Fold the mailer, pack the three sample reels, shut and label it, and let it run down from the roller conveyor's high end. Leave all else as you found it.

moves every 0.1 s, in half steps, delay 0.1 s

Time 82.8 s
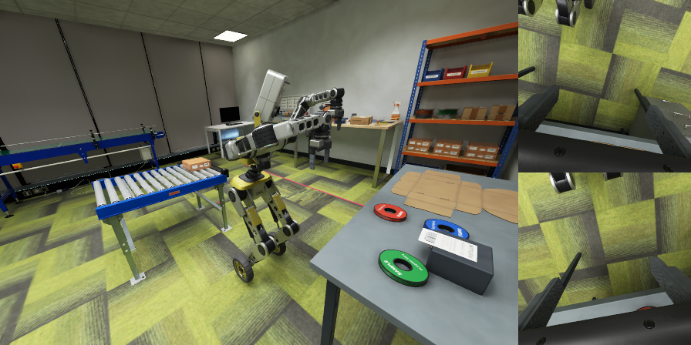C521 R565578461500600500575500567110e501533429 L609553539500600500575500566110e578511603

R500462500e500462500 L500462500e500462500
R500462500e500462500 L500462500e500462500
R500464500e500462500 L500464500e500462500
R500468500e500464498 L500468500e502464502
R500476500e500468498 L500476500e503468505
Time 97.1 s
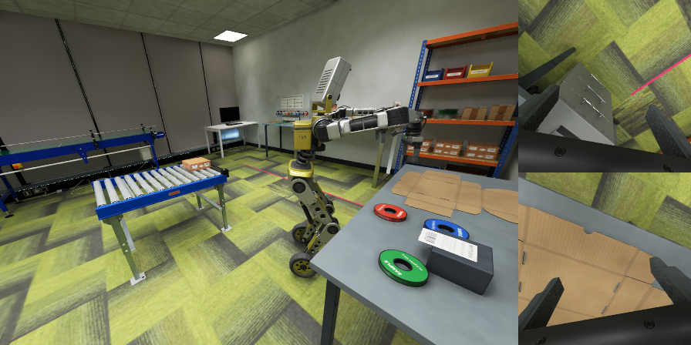C521 R704591493507600498529500596110e639529451 L735591601507600498529500596110e679536642

B534498421
B533498423
B532498427
B530498431
B528498436
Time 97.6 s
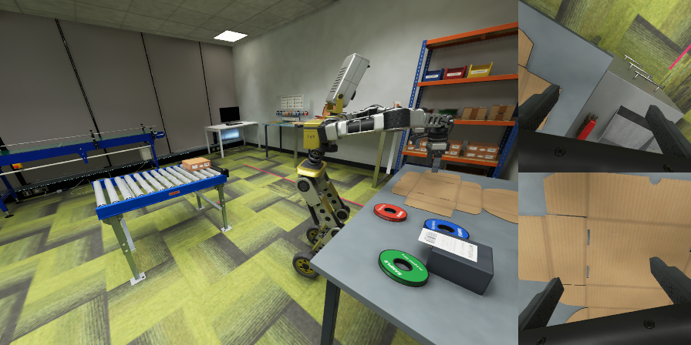C521 R698591454506600496555500583110e624529433 L759591548506600496555500584110e717536605

B526499442
L500500502 B523499449
B519499456
R500500502 B515499464
L500498502 B512500472
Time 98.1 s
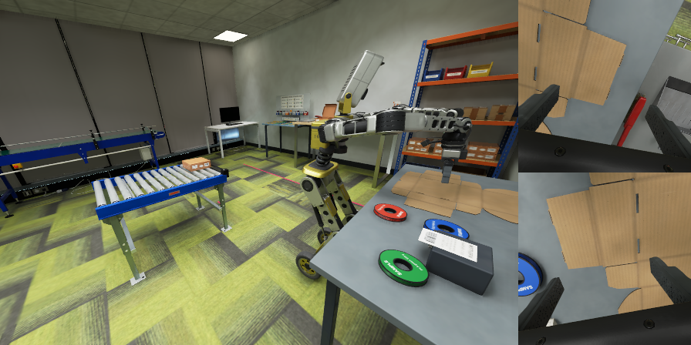C521 R687591429505600495571500571110e612529424 L766592509505600495571500571110e735536575

B509500480
R502500502 B505500489
L500500502
hold
hold
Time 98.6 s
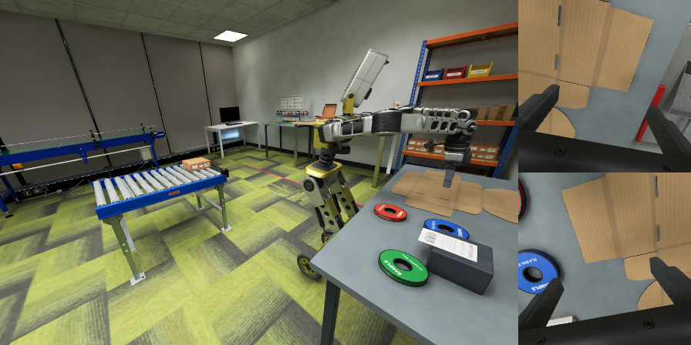C521 R684591423505600495574500567110e610529422 L767591499505600495574500567110e738536569

L500500500
hold
hold
R509528477500500500460 L524528489496500497460
R517558454500500500460 L547558480495500495460
R520572444500500500460 L556572475495500495460
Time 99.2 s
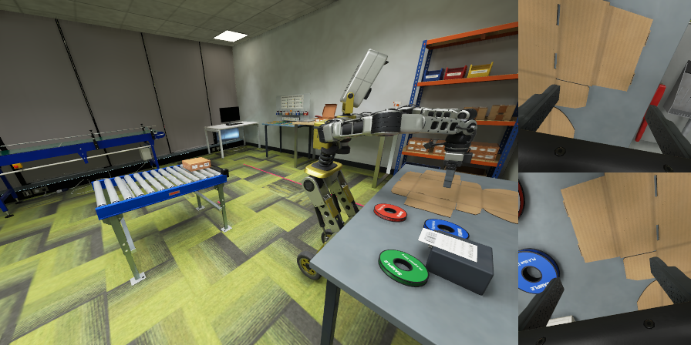C521 R685595420505600495574500567083e612533422 L770595498506600493574500567080e738539567

R520568444500500500460 L554566477493500493460
R519568448500498500460 L551566479491500493460
R517570454498498500469 L545572480493500493470
R510570473e519540509 L528572488
R503566490e513528508 L510564497
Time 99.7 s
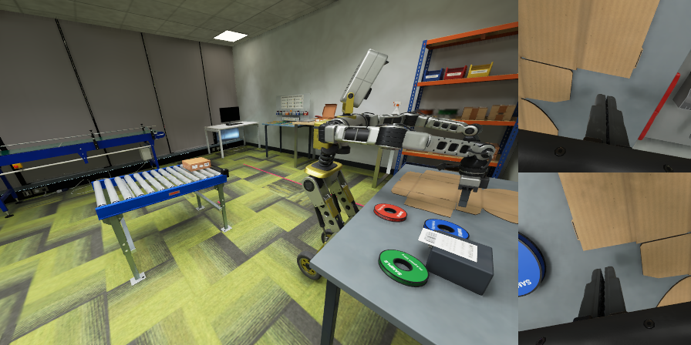C521 R690615406504600495574500568000e619546424 L784615492511599488574500567000e738549558

R500550500 L500548502
R499532504 L498532502
R498516502 L498516500
hold
hold
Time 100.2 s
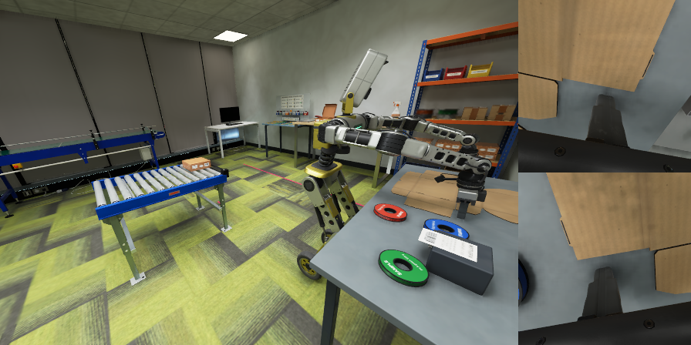C521 R690623406505600494573500568000e620549425 L784623492512598487574500567000e738552557

R486510514 L488508514e503494519
R474508527 L476508529e504490541
R464508539 L466506542e503488551
R462508541 L464506543502498502500
R464506539 L468506540
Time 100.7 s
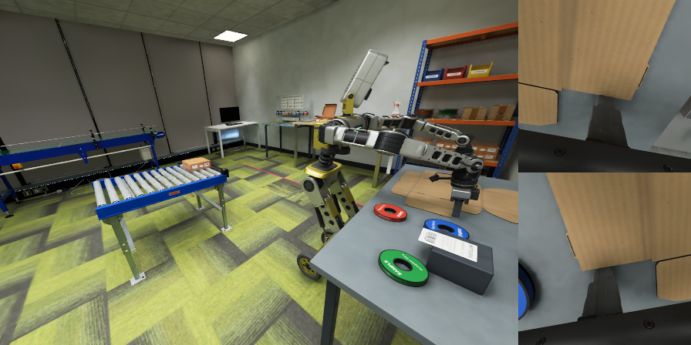C521 R686623411506600493574500568000e613546421 L779623498512598487574500567000e738549567

R464506539 L468506538
R466504538 L468504540
R467504536 L470504538
R479504523 L483504524
L492504511
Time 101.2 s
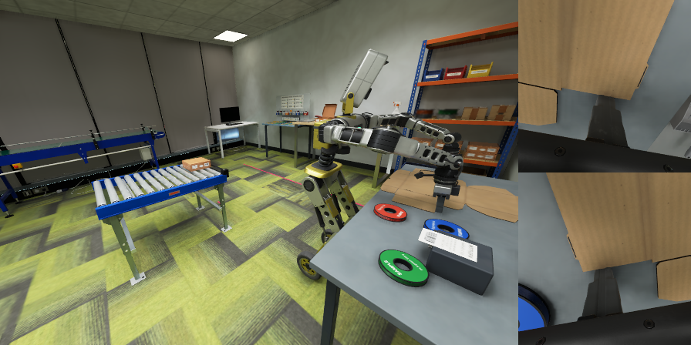C521 R678623419506600494574500568000e607544419 L772623507512598487573500568000e737548578

hold
hold
R499474522502500500500 L483476490502500502540
R498450544e498464502 L463452473504500503540
R496456570500500498500 L440458455504500503540
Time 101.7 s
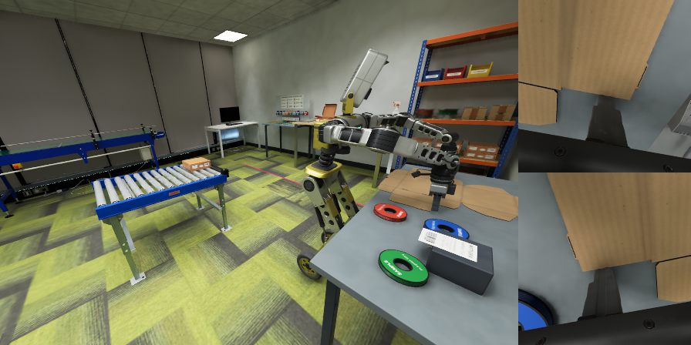C521 R677620423505600495573500568000e606540419 L769620506511599487573500568025e737547577

R491484594 L422486451506500503540e505488464
R490496604500500498500 L414500448506500503540e504490456
R490498604501500496500 L410504447504500503522e503492448
R490500604 L410504447503500505500
R490496604502500498500 L412500447505500505500
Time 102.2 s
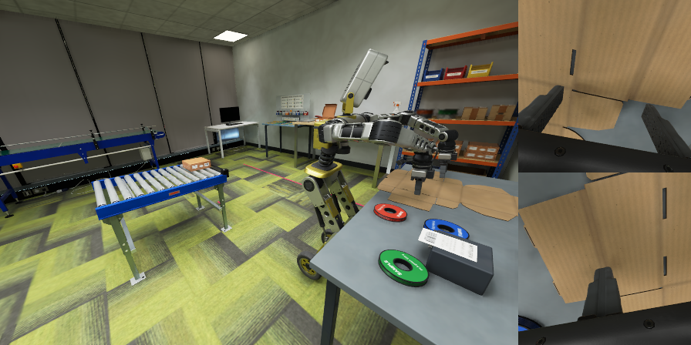C521 R675616449507600495573498568000e611537421 L747617492509599492573499568100e739545565

R490496604 L412502449505500505500
R490500604500500498500 L416506450503500505500
R489500606e554494530 L438518463
R489498606502500498500e559494539 L463530479502500502500
R490498604503498496500 L483534490
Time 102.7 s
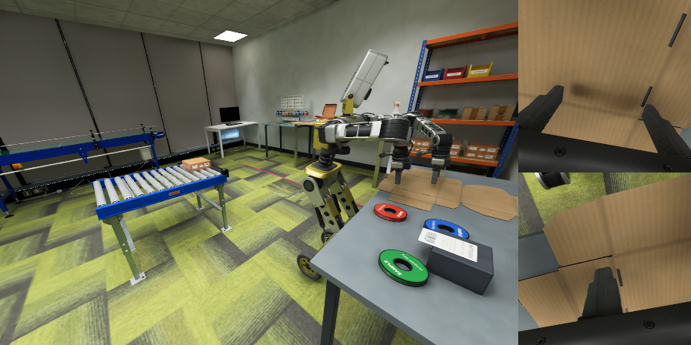C521 R671615478509599495573497568000e625535429 L727620480506600496573499568100e737546550

R490504602 L494532497500500500500
R494522598498500498500 L500520500
R502544585497502495500
R506554547495500493500
R507554511491500491500
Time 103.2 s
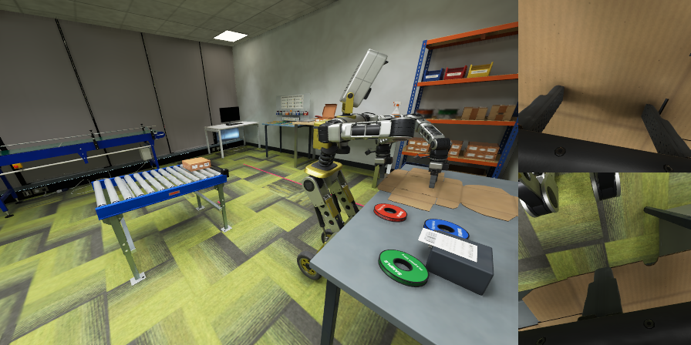C521 R670621503513599493573495568000e641542444 L725623479505600495573500568100e737548549

R512540488482502483500e522506529
R519518480477502477500
R517490482482500481500
R512468486489500490500
R512456486493502493500
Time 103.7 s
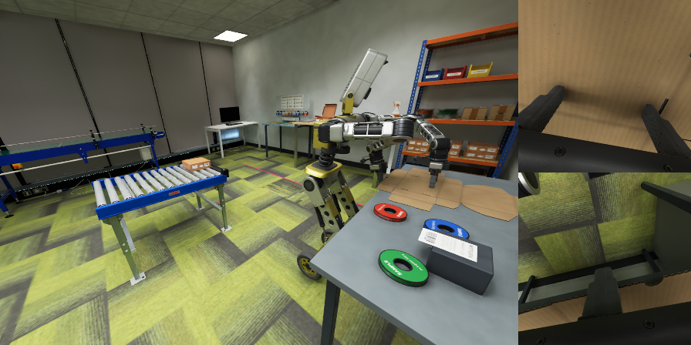C521 R672626501527594479573495568000e645540450 L725623479505600494573500568100e737548549

R514450488495502495500
R519448482496500497500
R524450475496500497500
R527456465500500500500
R528462455505500505500e466472465
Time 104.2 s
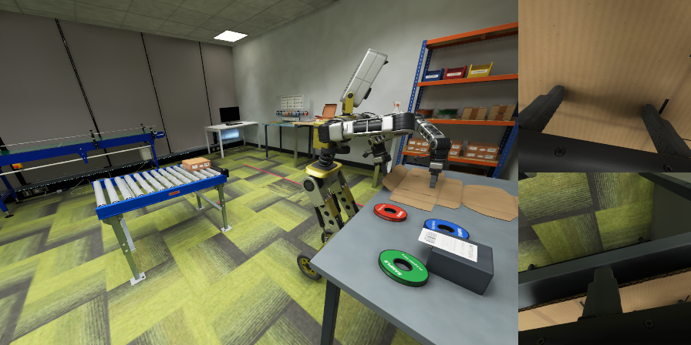C521 R676614497530592475573495568000e642533446 L725623478505600494573500568100e737548549

R526470443507500507500
R525478437509500507500
R525490435511500510500
R527502435509500509500
R528514443507500507500
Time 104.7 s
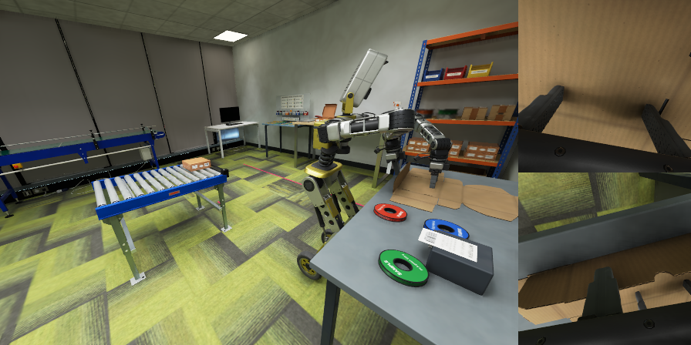C521 R682609483523596483573495568000e631531435 L725623478505600494573500569100e737548549

R527524451507500507500
R526530461505500505500
R522534471504500503500
R515528480e500512498
R513526482500500502500
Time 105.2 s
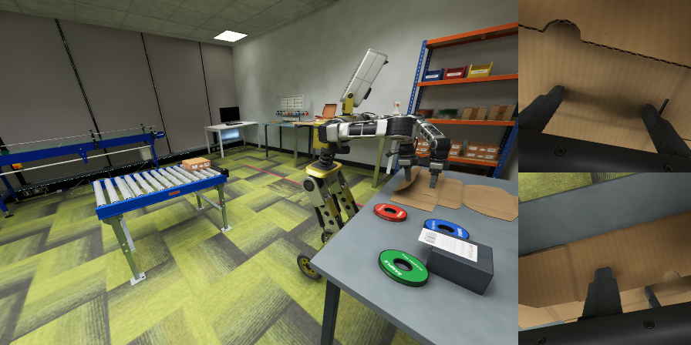C521 R688614474519598488573494568000e630536433 L725623478506600494573500569100e737548549

R510524483
R508516485
R504488486
R502458488
R500436488504500503500
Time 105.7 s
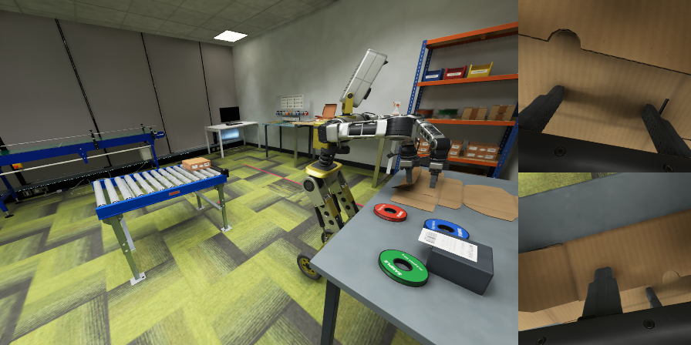C521 R688613473517598488573495568000e629534432 L725623478505600494573500569100e737548549

R500430486505500505500 L499514506
R502452484507498505500 L499498506
R504482484507498505500 L499480508
R501496490 L502476502
hold
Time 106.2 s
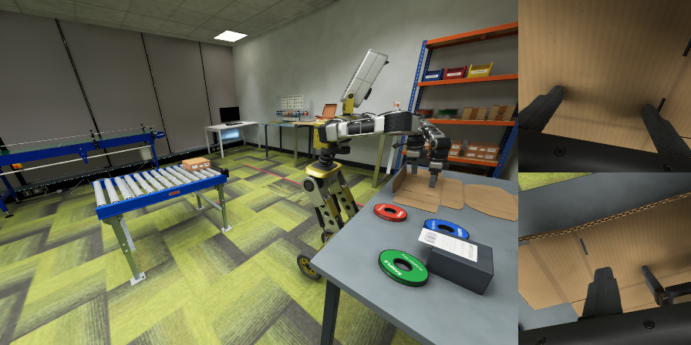C521 R689601469514599493573495568000e625531430 L725620479505600495573499568100e737546550

hold
hold
hold
R521522495501498504540e517508510 L537494511500498502460
R542542488501496508540 L575488525497496504500
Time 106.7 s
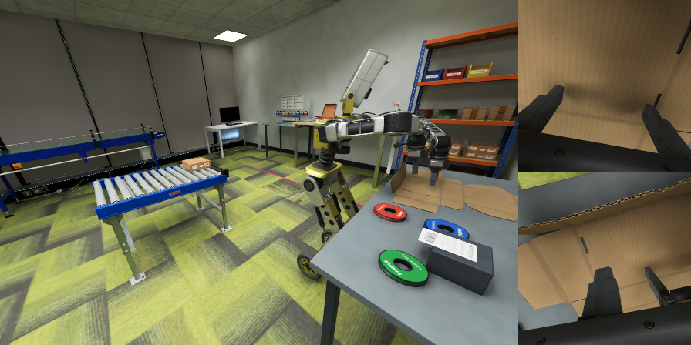C521 R689601469514599493573495569000e626532431 L726620479506600496573499568098e737546551

R553550485499494510540 L591488531497494506500e506492545
R550550487499494508540 L589490529497494506500
R545552494501496506540 L589494527497496506500
R542554504501498506520 L587504526497498504500
R529548508 L578516521497498504500
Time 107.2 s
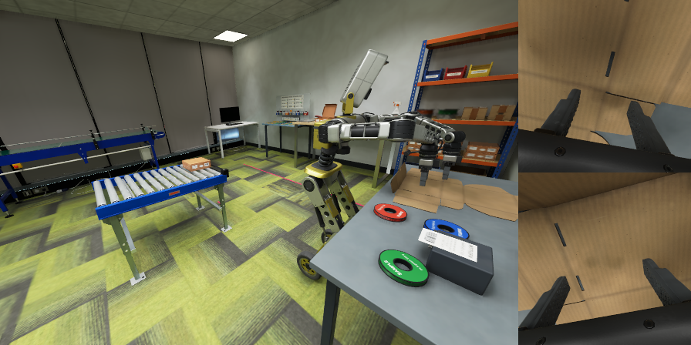C521 R702615466505600495570500571100e638543440 L750617487501600493570504571060e738546560

R517538506 L565524515
R508530503500500500500 L536528505
R502526502 L510528497
R500516500 L500518498
L500508498
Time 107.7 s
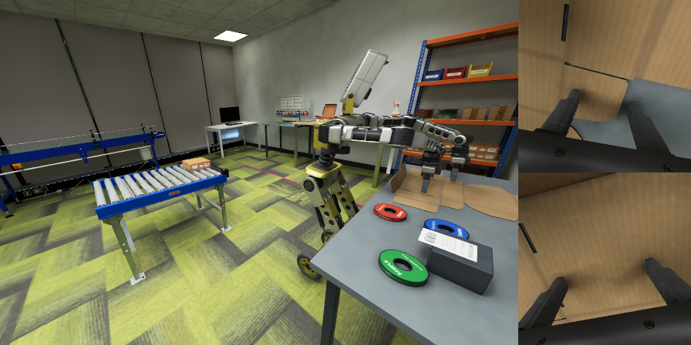C521 R706623468505600495570500572099e640548442 L761623489499600492569506572060e738550559

R500514500498500502500
hold
L498504498
L489504488
L483502479
L484496482498502502500e499490494
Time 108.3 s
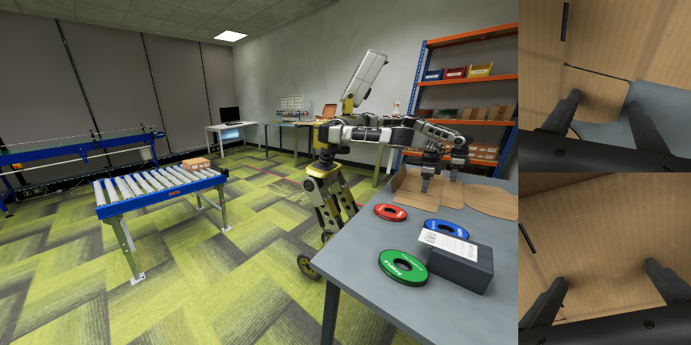C521 R706623468505600495570500572099e640548442 L760623488500600493569505572061e738550558

L493488491496500501500
L491474489494500503500
L489466488492500503500
L486460484489500505500
L484464484489500507500
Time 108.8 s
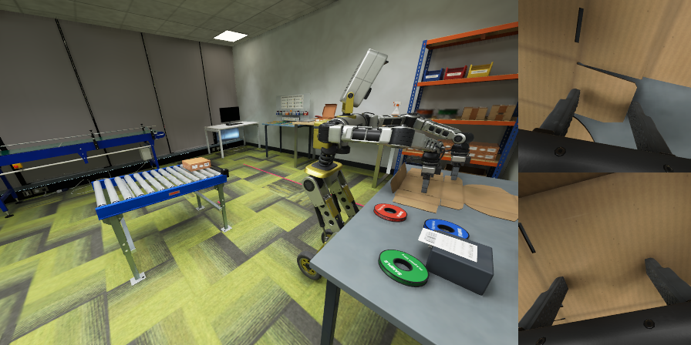C521 R706623468505600495570500572099e640547442 L759617487500599489569507572062e738547560

L498484500489500509500
L514510514490502513500
L518534517494500513500
L509546507496500514500
L497532495494500511500
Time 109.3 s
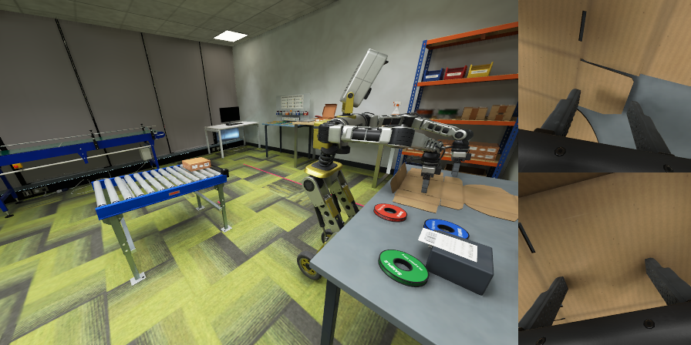C521 R706623468505600495570500572099e640547442 L760618488491598482568519571060e738550563

L490506486491500509500
L488480486487500508500
L486464484485500508500
L479458479490500503500
L474460472499498494500e502472498
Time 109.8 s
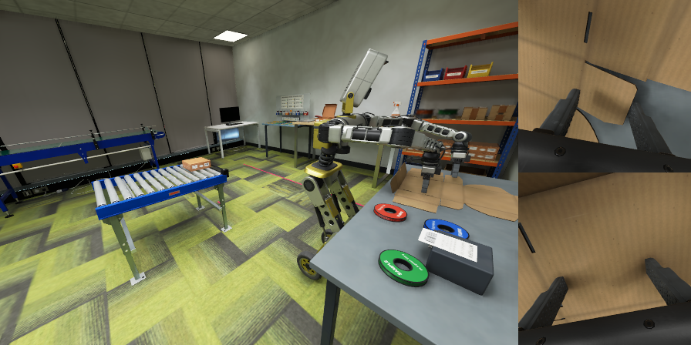C521 R706623468505600495570500572099e640547442 L759616486485595473566530568061e738550566

Re505502505 L474470472510498483500e503466480
L479478475517498476500
L489486474522500473500
L500492474522500473500
L504496482513498482500
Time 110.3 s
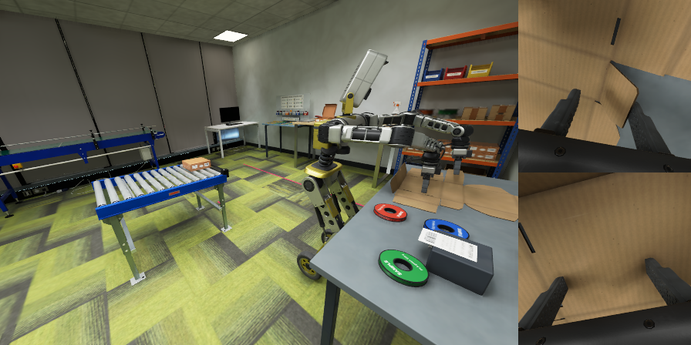C521 R706623468505600495570500572099e640547442 L753609479504599486570508571060e738543555

hold
hold
hold
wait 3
L502504498
hold
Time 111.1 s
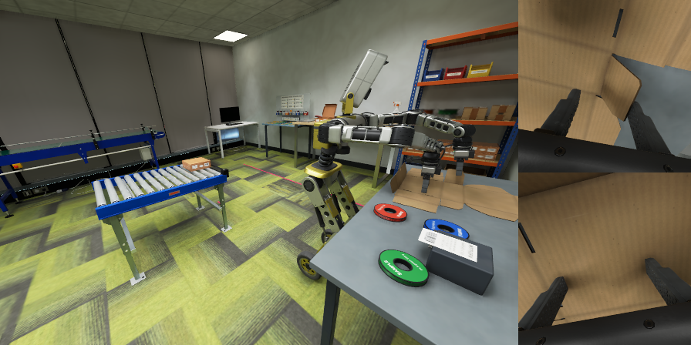C521 R706623468505600495570500572099e640547442 L754608478509599489569502572060e738542554

hold
hold
L500502500500502500460
L500502500500502500460
L500502498500500502460
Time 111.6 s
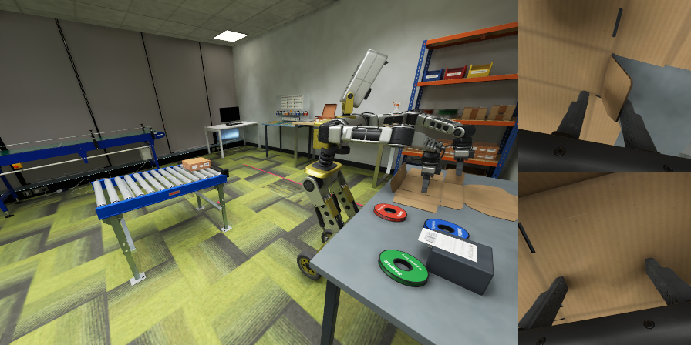C521 R706623468505600495570500572099e640547442 L754609478509599489570501571021e738543554

L502502498
hold
hold
hold
hold
L495498507504498499500
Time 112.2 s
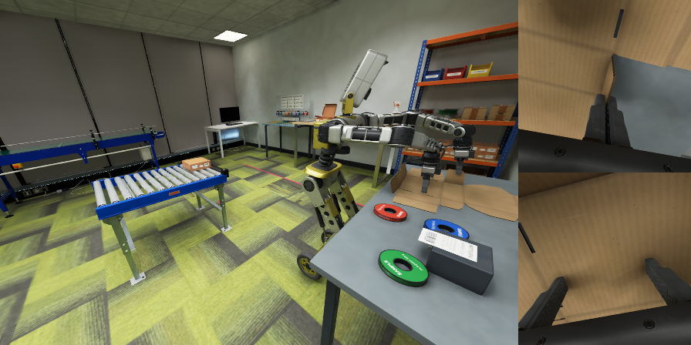C521 R706623468505600495570500572099e640547442 L754609478508599488570503571002e738543554

L488494514505498497500
L475488523
L466486530502500500500
L457490534500502500500
L454498540500502502500
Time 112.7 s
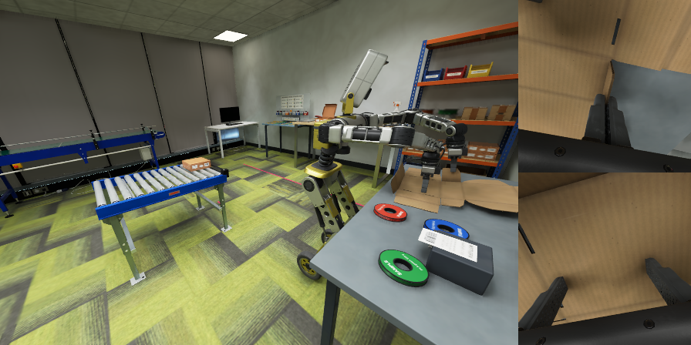C521 R706623468504600496568500573100e640547443 L749606484514598488568499573003e738541562

L450510540499504504500
L450522540501506504500e499502534
L448538541503506505500e500508532
L452552542503506505500e498512526
L456564538503506505500e499516522
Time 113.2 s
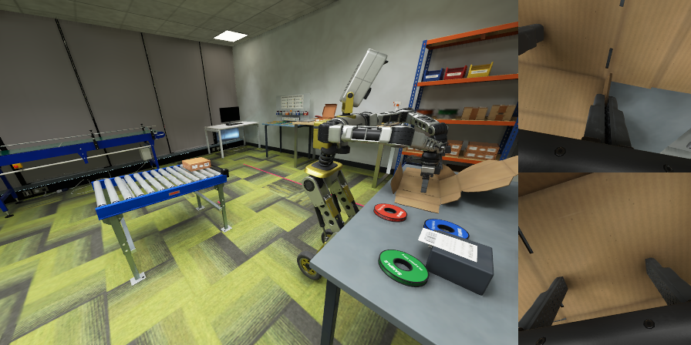C521 R706623468505600495569500573100e640547443 L739607493519597483568500573003e738541572

L466572530e500526514
L477568519503504505500
L486560512
L496550501504504503500
R499512494 L505546495
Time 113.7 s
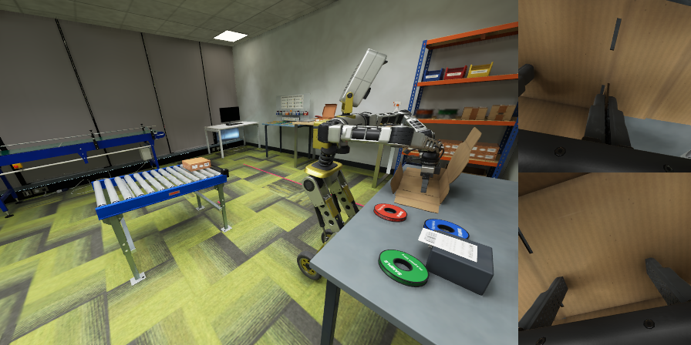C521 R706623468505600495569500572100e640547443 L733617498519596481569500573002e738545576

R499498496 L507536493
R498482498 L507526495
R502480498
hold
hold
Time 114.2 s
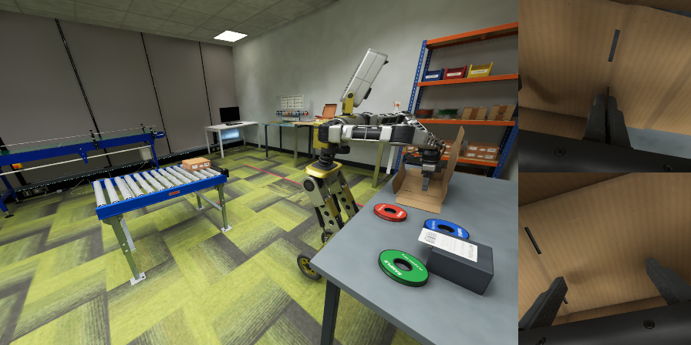C521 R706620468504600494570501572100e640545442 L734619497519596481570500572002e738546575

hold
hold
hold
R502504500
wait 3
R478474485503498494460 L499518504504500503500
R454448471504494488460 L500518502502500502500
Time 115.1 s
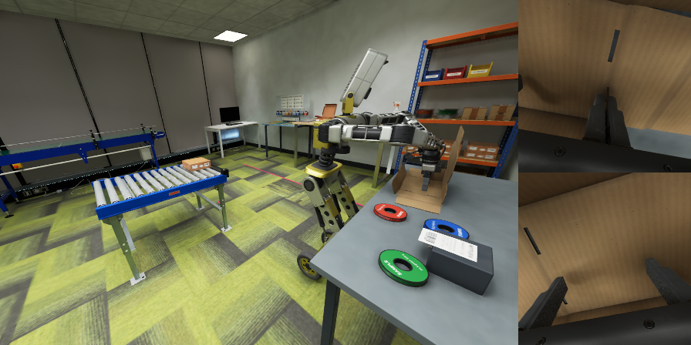C521 R705620468504600494569501572100e638544440 L734619497519596481570500572002e738546575

R437440471503494490460 L500518502
R428446484500498498460 L500518502502500502500
R423448489497500504460e442452466
R420450493497500506475e441452472 L500518502502500502500
R419460505499500506500e447464476
